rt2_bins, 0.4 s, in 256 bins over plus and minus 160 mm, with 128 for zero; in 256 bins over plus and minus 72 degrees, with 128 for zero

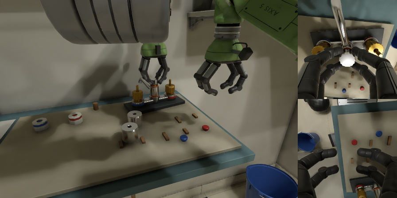R 383 -119 138, 0 0 -100, 0 100 0, 35, tips 19 -26 131, 18 25 131, -18 24 130, -18 -25 131. L 607 11 122, -1 0 -100, 11 -99 0, 16, tips 18 15 147, 18 -16 147, -18 -17 147, -18 17 146. Base. Camera -35 187 336, 89 -21 -41, -24 -97 -3

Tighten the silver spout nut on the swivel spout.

0 128 128 128 128 128 128 184 128 128 128 128 128 128 128 128 128 128 128 128 128 128 128 128 127 108 255 128 115 120 128 147 116 128 147 117 128 109 117 128 128 128
